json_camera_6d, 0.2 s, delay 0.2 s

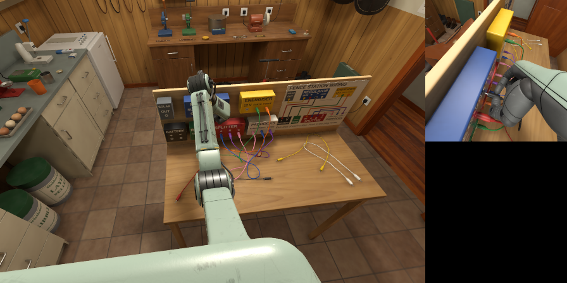R 3 -115 891, -31 33 89, 95 16 27, 1, tips 21 41 129, 25 68 131, 8 54 76, -14 52 68. Base. Head 83 48. Camera 847, 0 -67 -74
{"arm": {"position": [0.003, -0.115, 0.891], "rotation": [0.050, -0.932, 0.359, 0.949, 0.156, 0.272], "gripper": 0.001, "thumb": [0.021, 0.041, 0.129], "index": [0.025, 0.068, 0.131], "middle": [0.008, 0.054, 0.076], "ring": [-0.014, 0.052, 0.068]}, "base": [0.000, 0.000, 0.000], "head": [1.452, 0.839]}

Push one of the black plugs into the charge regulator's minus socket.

{"arm": {"position": [0.003, -0.115, 0.892], "rotation": [0.050, -0.931, 0.361, 0.949, 0.157, 0.272], "gripper": 0.011, "thumb": [0.022, 0.032, 0.129], "index": [0.024, 0.077, 0.130], "middle": [0.008, 0.053, 0.080], "ring": [-0.014, 0.051, 0.071]}, "base": [0.000, 0.000, 0.000], "head": [1.451, 0.839]}
